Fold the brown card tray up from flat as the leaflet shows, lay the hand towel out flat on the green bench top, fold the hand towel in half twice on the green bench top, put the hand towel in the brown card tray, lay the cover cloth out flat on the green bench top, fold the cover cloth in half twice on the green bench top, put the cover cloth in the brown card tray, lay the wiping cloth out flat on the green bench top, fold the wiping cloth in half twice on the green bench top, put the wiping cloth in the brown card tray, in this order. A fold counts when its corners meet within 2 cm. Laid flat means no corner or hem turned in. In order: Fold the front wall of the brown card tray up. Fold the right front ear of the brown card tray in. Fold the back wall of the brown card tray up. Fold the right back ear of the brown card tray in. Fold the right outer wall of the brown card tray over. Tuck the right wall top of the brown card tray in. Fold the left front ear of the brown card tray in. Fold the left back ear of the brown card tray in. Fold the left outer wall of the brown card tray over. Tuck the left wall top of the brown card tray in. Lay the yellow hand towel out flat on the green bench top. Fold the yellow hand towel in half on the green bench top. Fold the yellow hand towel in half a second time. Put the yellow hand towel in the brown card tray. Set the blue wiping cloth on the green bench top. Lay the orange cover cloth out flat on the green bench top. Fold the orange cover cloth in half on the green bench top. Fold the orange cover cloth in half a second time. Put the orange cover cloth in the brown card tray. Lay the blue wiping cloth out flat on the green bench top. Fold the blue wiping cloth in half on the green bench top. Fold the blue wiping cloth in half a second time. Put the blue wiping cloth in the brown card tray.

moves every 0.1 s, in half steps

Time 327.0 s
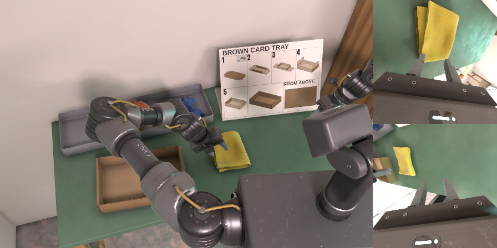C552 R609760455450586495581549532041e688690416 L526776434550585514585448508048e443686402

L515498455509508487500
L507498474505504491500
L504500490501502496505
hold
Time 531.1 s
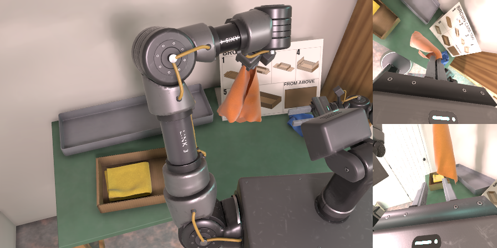C552 R580728435401503488487500599036e700710403 L543673439504592540573471561002e487608378

R504500514501488498504 L500498500501526511500
R504500517500488497500 L500500500501526511500e505494491
R504500517500488497500 L500500500501526511500
R504500514501488498500 L501500498501526511500
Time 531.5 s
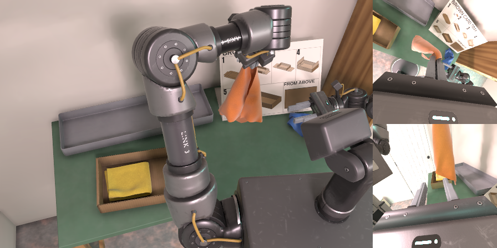C552 R581728438402505478478500598040e697708406 L543672439504592540586477545002e488607376

R502500515501488498500 L501500498502528513500
R501500517501488498500 L501500498502530513500
R501500517500490500503 L501500498502532513500
R500498518500490500500 L500498500502532513500
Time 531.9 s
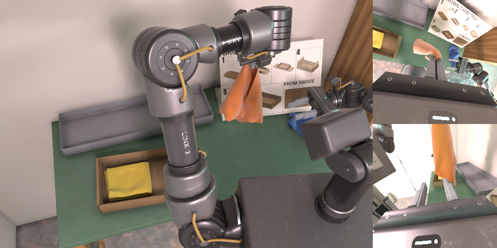C552 R582728442405505471471499596040e693707410 L544673439504592540596485525002e488606376

R500498518500488500500 L500498500501532514500
R499498520500488500496 L501498498501532514500
R500500518500490500500 L501500498501532514500
R500498518500490500500 L501500498501534514500
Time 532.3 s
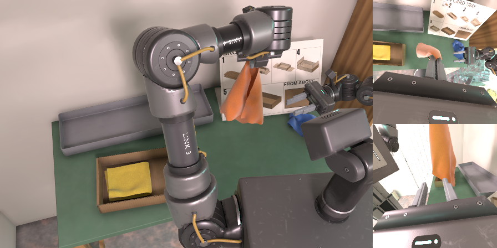C552 R582728446407505463463499593039e688706414 L544672439504592540600495502002e489606375

R498498517500490500500 L498500499501534514500e504494490
R497500516500490500500 L498500499502534515500
R497500516500492500500 L498500499502536515500
R497500516500492500500 L501500498502536515500
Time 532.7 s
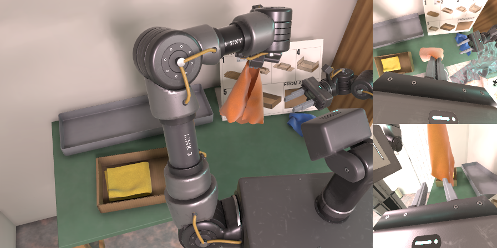C552 R581727449410505457457499590039e683704418 L544672439504592540597506477002e490605373

R498500514500492500500 L500500500501536514500
R497500513500492500500 L500500500501536514500
R498500514500494500500 L500498500502538515500
R497500513499494502500 L501500498502538515500e495504506
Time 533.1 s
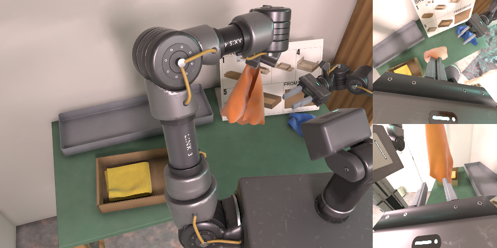C552 R581728452412505453453499588039e678703421 L544672439505591540587516453002e490604372

R497500513499494502500 L501500498502538515500
R496500510500494500500 L501500498502534515500
R496500507 L500498500502522510500
hold
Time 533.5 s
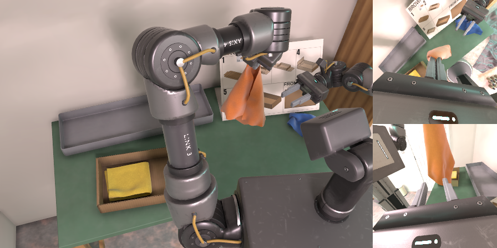C552 R580728454414504450450500587039e674703423 L544672439505591540574524437002e489604372

hold
L500500497500500500500
hold
hold
R499498504500498500500 L500500500500514506500
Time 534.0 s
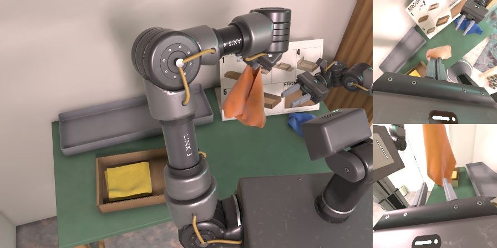C552 R580728454413504450450500587039e674703423 L544672438505591540574524437002e489604372

R498498509499496502500 L501498498502530513500
R498500511499494502500 L501498498502538515500
R498502509498494499504 L501498498502536515500
R496500510500496500500 L500500500502536515500e499502504
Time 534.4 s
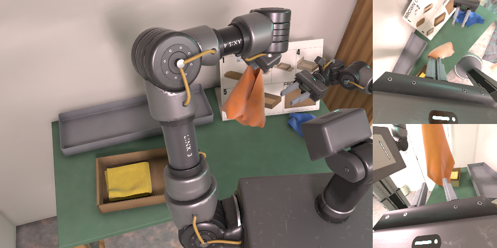C552 R580728456415504447447500585039e670702425 L544672438506591540556531423002e489604371

R498500509500496500500 L500500500502536515500e495506512
R498500506500498500497 L500500500502536515500
L500500500502536515500
L501500498502536515500
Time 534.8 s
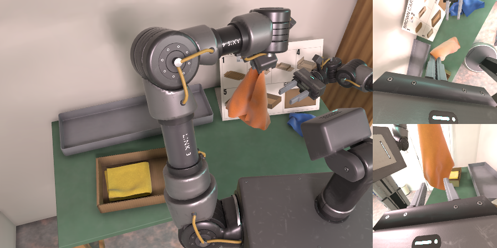C552 R579728457416504446446500584040e667702426 L544672438506591541531537412002e489605372

L503500497502534515500
L503500497502534515500
L501500498501534514500
L500500500501532514500e499502504
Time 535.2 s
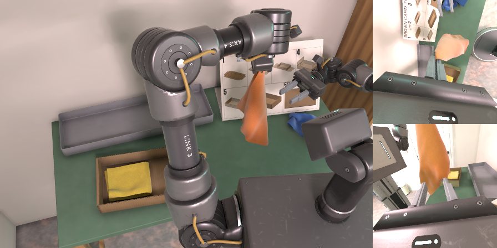C552 R580728457416504446446500584040e667702426 L545672438506591541505540409002e489604371

R500500500 L500500500502530513500e495508512
L500500500502530513500
L500500500502530513500
L501498498502530513500
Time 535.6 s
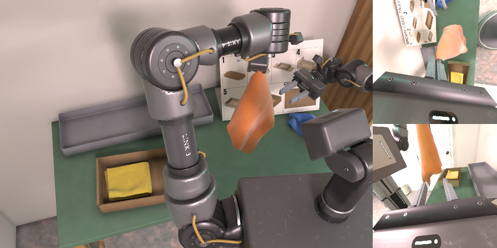C552 R580728457416504446446500584040e667702426 L545672438506591541481541411002e488605373

L503498497502528513500
L501500498502526513500
L501500498501526511500
L501500498501526511500
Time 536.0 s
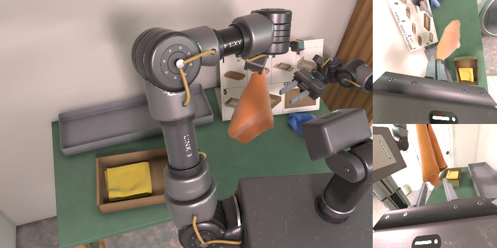C552 R580728457416504446446500584040e667702426 L545672438506591541461540417002e489604372

L500500500502524510500
L500500500502524510500
L501498498502522510500
L501498498502522510500e498502506
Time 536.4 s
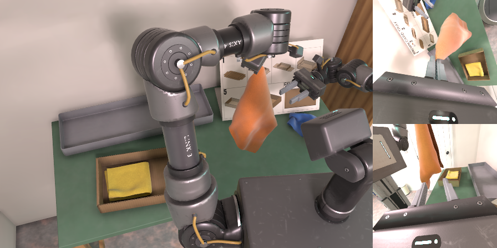C552 R580728457416504446446500584040e667702426 L545672438507591540445537425002e489604371

L500500500502522510500e491508513
L500500500501520508500
L500502500501518508500
L501500498501518508500
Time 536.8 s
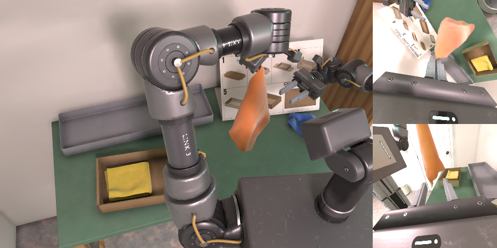C552 R580728457416504446446500584040e667702426 L545672438507591540433534434002e489605373

L501500498502518507500
L500500497502518507500
L498500499502516507500
L498500499502516507500
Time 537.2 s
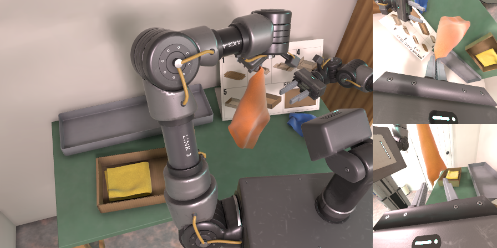C552 R580728457416504446446500584040e667702426 L546672437507591541424531443002e488604372

L500500500500516506500
L501498498500516506500
L500498500500514506500
L498500499502512507500
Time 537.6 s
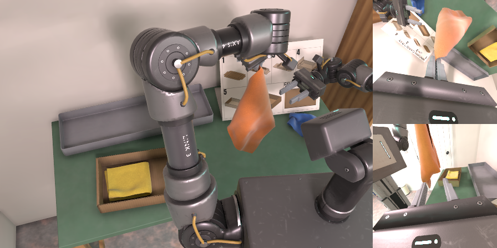C552 R580728457416504446446500584040e667702426 L546672438507591540417528453002e488604372

L498500499502512507500
L501500498500514506500
L501498498500514506500
L500500500500512506500
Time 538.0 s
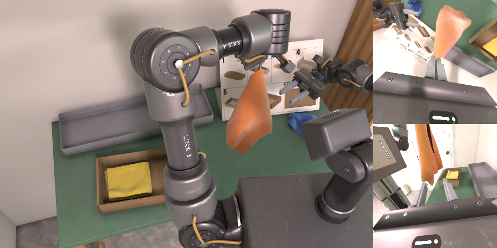C552 R580728457416504446446500584040e667702426 L546672437507591540411524461002e489604371

L500500500500512506500
hold
hold
hold
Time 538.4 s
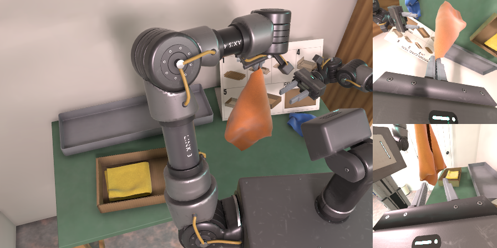C552 R580728457416504446446500584040e667702426 L546672437507591540409522465002e489604371

hold
hold
hold
hold
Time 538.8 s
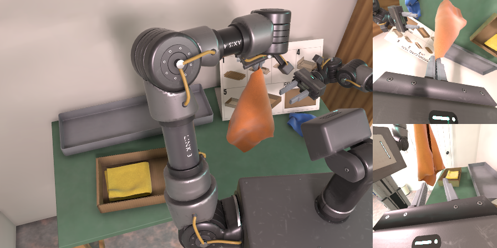C552 R580728457416504446446500584040e667702426 L546672437507591540409522465002e489604371

hold
hold
hold
hold
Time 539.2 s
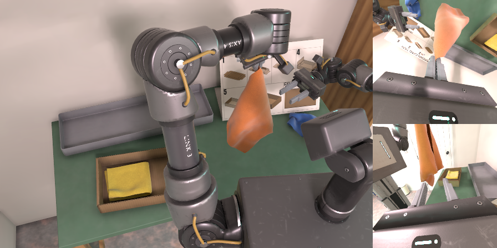C552 R580728457416504446446500584040e667702426 L546672437507591540409522465002e489604371

hold
hold
hold
hold
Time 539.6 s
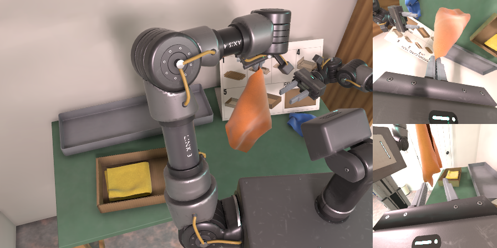C552 R580728457416504446446500584040e667702426 L546672437507591540409522465002e489604371

hold
hold
hold
hold
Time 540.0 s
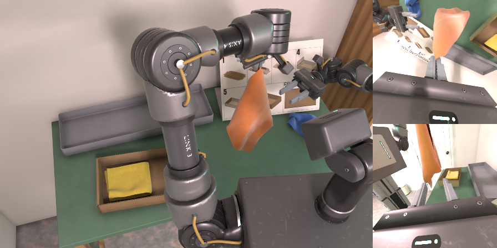C552 R580728457416504446446500584040e667702426 L546672437507591540409522465002e489604371

hold
hold
hold
hold
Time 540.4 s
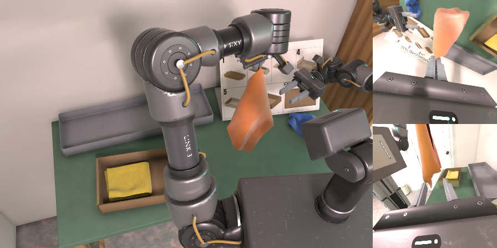C552 R580728457416504446446500584040e667702426 L546672437507591540409522465002e489604371

hold
hold
hold
hold
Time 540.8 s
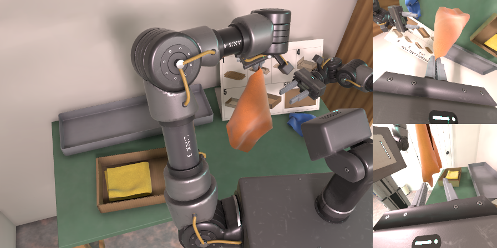C552 R580728457416504446446500584040e667702426 L546672437507591540409522465002e489604371

hold
hold
hold
hold
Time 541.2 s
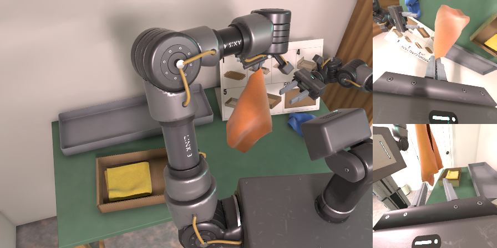C552 R580728457416504446446500584040e667702426 L546672437507591540409522465002e489604371

hold
hold
hold
hold
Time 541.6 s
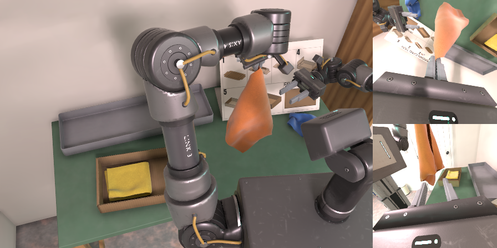C552 R580728457416504446446500584040e667702426 L546672437507591540409522465002e489604371

hold
hold
hold
hold
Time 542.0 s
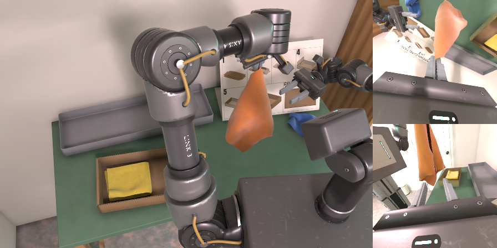C552 R580728457416504446446500584040e667702426 L546672437507591540409522465002e489604371

hold
hold
hold
hold
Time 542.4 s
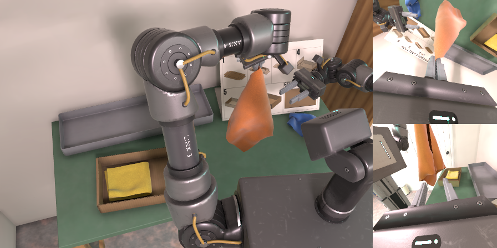C552 R580728457416504446446500584040e667702426 L546672437507591540409522465002e489604371

hold
hold
hold
hold
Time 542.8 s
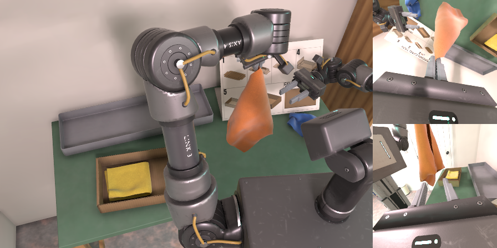C552 R580728457416504446446500584040e667702426 L546672437507591540409522465002e489604371

hold
hold
hold
hold
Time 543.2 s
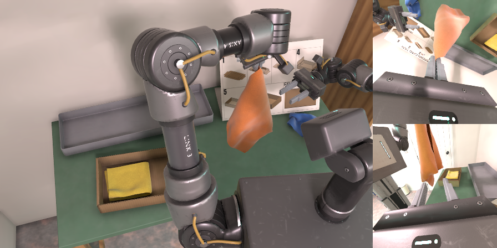C552 R580728457416504446446500584040e667702426 L546672437507591540409522465002e489604371

hold
hold
hold
hold
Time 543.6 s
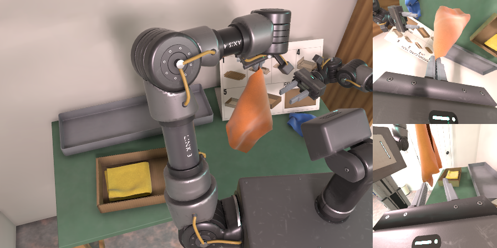C552 R580728457416504446446500584040e667702426 L546672437507591540409522465002e489604371

hold
hold
hold
hold
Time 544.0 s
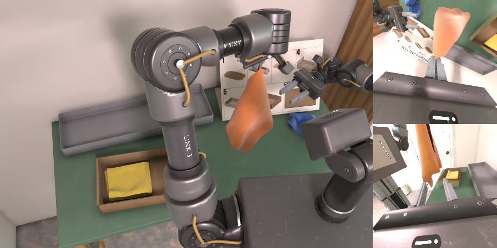C552 R580728457416504446446500584040e667702426 L546672437507591540409522465002e489604371

hold
hold
hold
hold
R496502499498500506500
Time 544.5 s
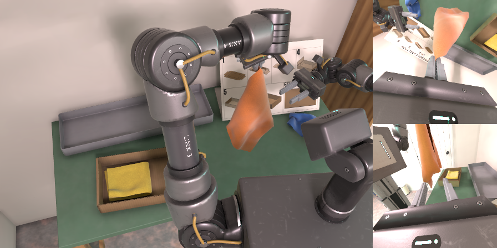C552 R580728457416504446446500584040e667702426 L546672437507591540409522465002e489604371

R493506496494502510503
R487514494493504515500
R487514494491506516500
R482518493489506519494
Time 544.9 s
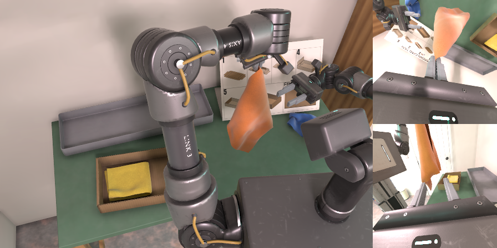C552 R578730456415494448448499585043e667710424 L546672437507591540409522465002e489604371

R481520491487506524493
R475522489486506528500
R472524489484506531494
R471526488482506532500
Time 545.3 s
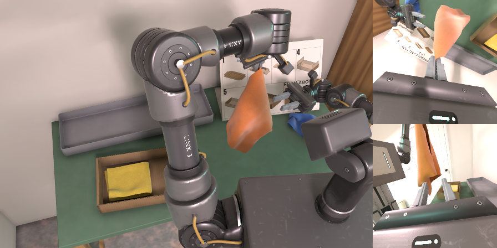C552 R574733455415477452451498587034e663725420 L546672437507591540409522465002e489604371

R471528488481506534500
R471528488481506534500
R474528488482506532497
R475524489484506528500
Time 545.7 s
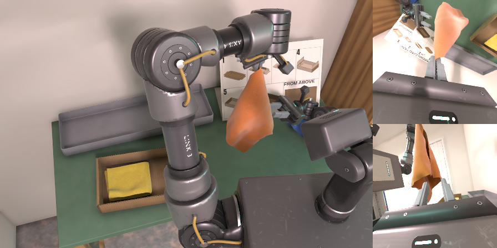C552 R567740452423449461455499589031e652742414 L546672437507591540409522465002e489604371

R479520490486504525500
R482516493487502524500
R484514494490502521500
R487512494491502516500
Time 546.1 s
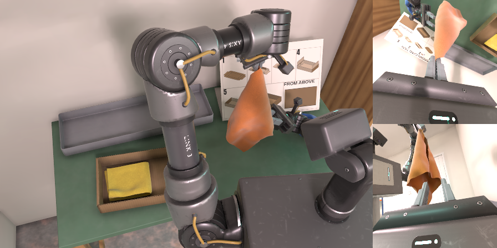C552 R564743451432434467457500590031e642751409 L546672437507591540409522465002e489604371

R490510494492502512503
R494506495496500507500
R498502499
R500500500500500500496
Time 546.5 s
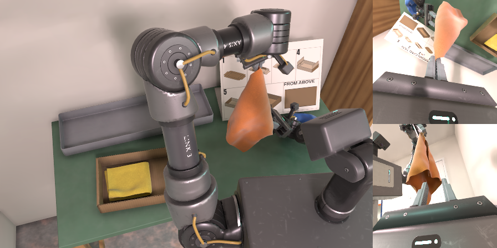C552 R562745450436430470458500591034e638754407 L546672437507591540409522465002e489604371

hold
hold
R500500500500500500506
hold
